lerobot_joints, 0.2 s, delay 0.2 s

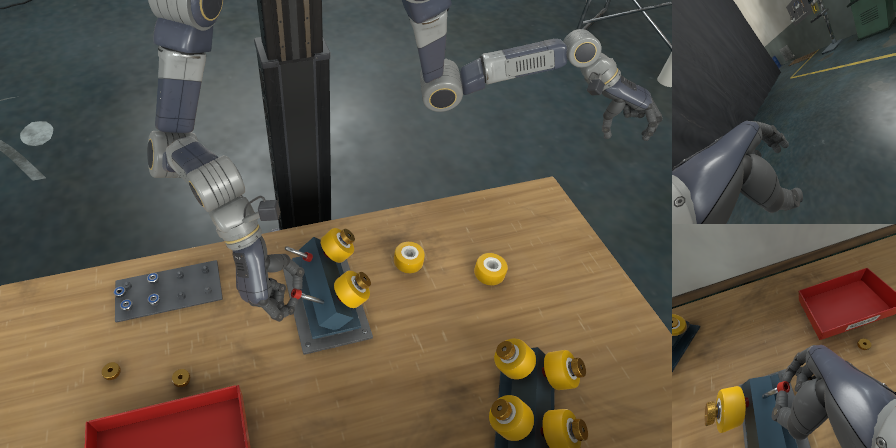R joints 40 27 -50 99 28 -82 69, 522 -125 113, 4 68 -73, 76 -49 -42, 4, tips 18 33 106, 19 59 108, 6 45 65, -10 41 58, -22 41 52. L joints 92 23 -18 85 23 -58 -15, 266 698 80, 19 16 -97, -49 -84 -23, 62, tips 15 -8 124, 24 -85 125, 6 -85 125, -10 -40 67, -21 -39 59. Torso joints 665. Base. Camera 1009 -188 870, -63 16 -76, 26 97 0
{"right_j1.pos": 39.9, "right_j2.pos": 26.6, "right_j3.pos": -49.6, "right_j4.pos": 98.6, "right_j5.pos": 28.1, "right_j6.pos": -82.0, "right_j7.pos": 69.4, "right_grip.pos": 4, "right_thumb_x.pos": 17.9, "right_thumb_y.pos": 32.9, "right_thumb_z.pos": 106.2, "right_index_x.pos": 18.6, "right_index_y.pos": 58.9, "right_index_z.pos": 108.2, "right_middle_x.pos": 6.4, "right_middle_y.pos": 44.7, "right_middle_z.pos": 64.7, "right_ring_x.pos": -10.3, "right_ring_y.pos": 41.4, "right_ring_z.pos": 57.9, "right_little_x.pos": -21.6, "right_little_y.pos": 41.1, "right_little_z.pos": 52.4, "left_j1.pos": 91.6, "left_j2.pos": 22.7, "left_j3.pos": -18.1, "left_j4.pos": 84.8, "left_j5.pos": 23.5, "left_j6.pos": -58.0, "left_j7.pos": -14.7, "left_grip.pos": 64, "left_thumb_x.pos": 14.9, "left_thumb_y.pos": -8.3, "left_thumb_z.pos": 124.2, "left_index_x.pos": 23.7, "left_index_y.pos": -84.7, "left_index_z.pos": 125.1, "left_middle_x.pos": 6.2, "left_middle_y.pos": -85.0, "left_middle_z.pos": 124.8, "left_ring_x.pos": -9.6, "left_ring_y.pos": -39.8, "left_ring_z.pos": 66.5, "left_little_x.pos": -21.0, "left_little_y.pos": -39.4, "left_little_z.pos": 59.3, "t1.pos": 664.6, "forward.pos": 0.0, "left.pos": 0.0, "turn_left.pos": 0.0}

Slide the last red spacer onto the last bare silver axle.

{"right_j1.pos": 39.7, "right_j2.pos": 26.3, "right_j3.pos": -51.4, "right_j4.pos": 97.8, "right_j5.pos": 27.4, "right_j6.pos": -80.3, "right_j7.pos": 70.6, "right_grip.pos": 0, "right_thumb_x.pos": 18.1, "right_thumb_y.pos": 35.5, "right_thumb_z.pos": 105.0, "right_index_x.pos": 19.3, "right_index_y.pos": 54.2, "right_index_z.pos": 106.0, "right_middle_x.pos": 6.5, "right_middle_y.pos": 44.7, "right_middle_z.pos": 64.7, "right_ring_x.pos": -10.5, "right_ring_y.pos": 41.6, "right_ring_z.pos": 57.8, "right_little_x.pos": -21.2, "right_little_y.pos": 41.1, "right_little_z.pos": 52.3, "left_j1.pos": 91.6, "left_j2.pos": 22.7, "left_j3.pos": -18.1, "left_j4.pos": 84.8, "left_j5.pos": 23.5, "left_j6.pos": -58.1, "left_j7.pos": -14.6, "left_grip.pos": 65, "left_thumb_x.pos": 14.9, "left_thumb_y.pos": -8.8, "left_thumb_z.pos": 124.2, "left_index_x.pos": 23.7, "left_index_y.pos": -84.1, "left_index_z.pos": 125.1, "left_middle_x.pos": 6.1, "left_middle_y.pos": -85.2, "left_middle_z.pos": 124.8, "left_ring_x.pos": -9.7, "left_ring_y.pos": -40.3, "left_ring_z.pos": 66.1, "left_little_x.pos": -20.9, "left_little_y.pos": -39.3, "left_little_z.pos": 59.3, "t1.pos": 664.3, "forward.pos": 0.0, "left.pos": 0.0, "turn_left.pos": 0.0}
